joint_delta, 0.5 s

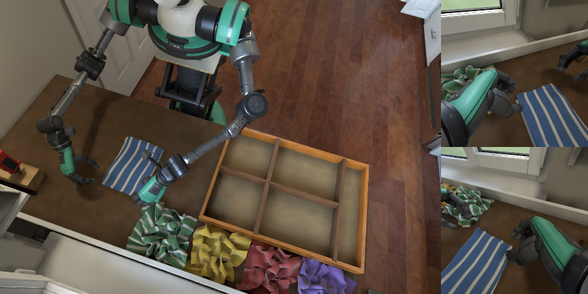R joints 54 23 -25 70 60 -69 19, 657 -132 816, -19 56 -81, 98 12 -14, 34, tips 15 22 124, 21 71 125, 4 71 125, -12 72 122, -28 74 109. L joints 76 32 -70 70 82 -47 37, 655 53 816, -19 -57 -80, -98 12 15, 34, tips 15 -22 125, 21 -71 125, 4 -71 125, -12 -72 122, -28 -74 109. Torso joints 191. Base. Camera 900 368 1764, -47 -8 -88, -30 95 7

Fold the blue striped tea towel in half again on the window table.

R502503503504501499498499t500500500i500500500m500500500r500500500l501500500 L503504505501503498495500t500500500i500500500m500500500r500500500l500500500 B500500500
